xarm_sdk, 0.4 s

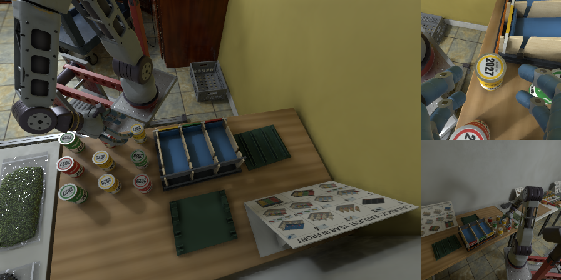R 432 -276 921, 45 52 -73, 75 -66 0, 66, tips 18 -41 147, 18 41 147, -18 41 146, -18 -41 147. Base. Camera 791 -529 1561, -6 47 -88, 93 34 12
arm.set_servo_cartesian([431.8, -276.0, 921.1, -179.9, -43.1, 48.9])
arm.set_gripper_position(444)
arm.move_thumb(18.3, -41.0, 146.7)
arm.move_index(18.4, 40.9, 146.6)
arm.move_middle(-18.4, 40.6, 146.4)
arm.move_ring(-18.4, -41.3, 146.9)
base.move(0.0, 0.0, 0.0)

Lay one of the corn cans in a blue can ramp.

arm.set_servo_cartesian([451.4, -251.8, 867.2, -179.8, -43.1, 48.8])
arm.move_thumb(18.3, -41.2, 146.7)
arm.move_index(18.4, 41.2, 146.6)
arm.move_middle(-18.4, 41.1, 146.4)
arm.move_ring(-18.4, -41.4, 146.1)
